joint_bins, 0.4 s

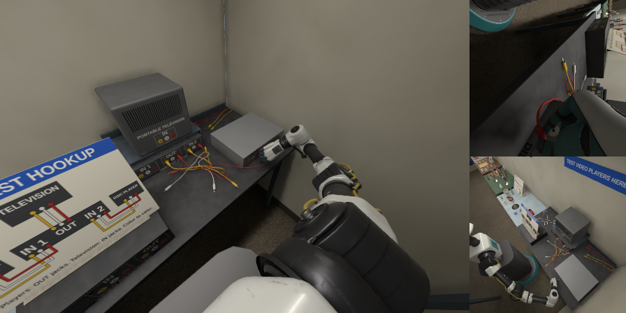R joints 13 56 41 -76 81 15, 427 -544 52, 65 -2 -76, -13 98 -14, 0, tips 15 37 124, 16 59 126, 6 45 66, -10 42 58, -21 41 53. Torso joints 368. Base. Head -38 45. Camera 66 -57 670, 54 -43 -73, -62 -79 1

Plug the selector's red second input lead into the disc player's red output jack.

135 126 123 122 130 127 0 128 128 128 128 128 128 128 128 128 128 128 128 128 128 128 128 128 128 128 128 128
